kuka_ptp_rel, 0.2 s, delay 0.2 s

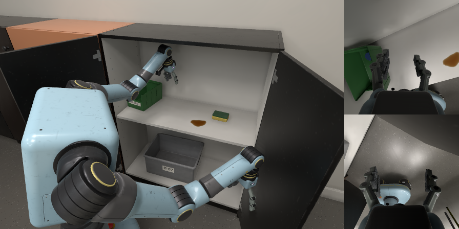R joints 53 -9 69 -8 -107 4, 628 -161 562, 0 0 -100, 0 -100 0, 104. L joints 70 40 65 20 -105 -2, 641 614 797, 29 21 -93, 36 -93 -10, 62. Torso joints 174. Camera 139 -576 1336, 33 78 -53, 92 -39 -1

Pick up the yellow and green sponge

R: PTP_REL {A1 -0.03, A2 -0.02, A3 0.08, A4 -0.04, A5 -0.04, A6 -0.01}
L: PTP_REL {A1 0.50, A2 -4.35, A3 -0.38, A4 -0.84, A5 2.19, A6 -5.12}
